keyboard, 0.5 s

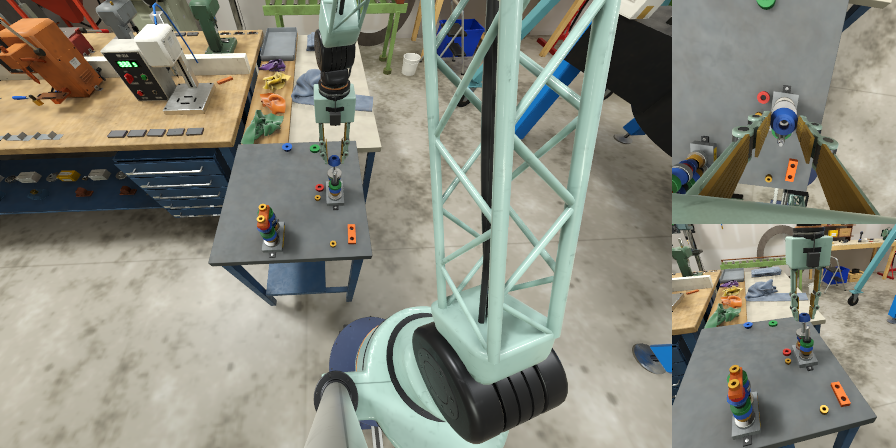R -6 592 651, -1 100 -1, 100 1 5, 48. Camera 793, 0 86 51, 100 0 0

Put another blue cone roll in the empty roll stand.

> a1 f25 s1 x3
